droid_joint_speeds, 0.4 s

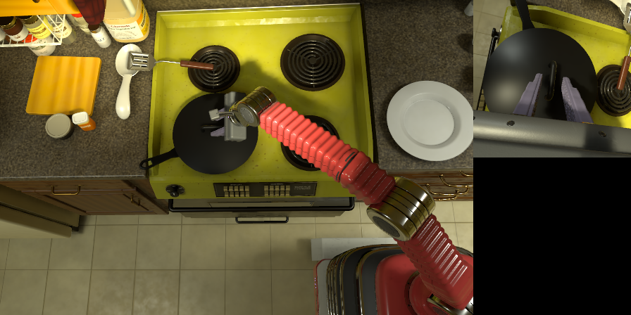R joints 41 39 63 15 50 -50, 666 -494 1018, 48 -15 -86, -1 -99 17, 38. Camera 518 -26 2237, 7 -29 -96, -100 0 -7

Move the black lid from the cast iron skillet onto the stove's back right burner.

[-0.02, 0.07, -0.04, 0.01, -0.05, 0.00, 0.71]
